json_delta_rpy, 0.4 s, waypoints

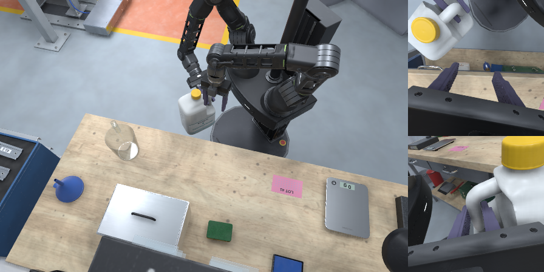R 341 -41 919, 0 90 -44, 100 0 0, 24. L 388 71 1060, 5 7 -100, -57 82 3, 70. Camera 750 589 1983, -24 -40 -89, -86 51 0

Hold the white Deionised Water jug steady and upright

{"right": {"position": {"x": -0.2, "y": -1.9, "z": -3.5}, "rotation": {"roll": -0.5, "pitch": -1.4, "yaw": 0.0}, "grip": 0.00}, "left": {"position": {"x": 10.4, "y": -74.1, "z": -3.9}, "rotation": {"roll": -2.5, "pitch": 3.2, "yaw": -40.1}}}
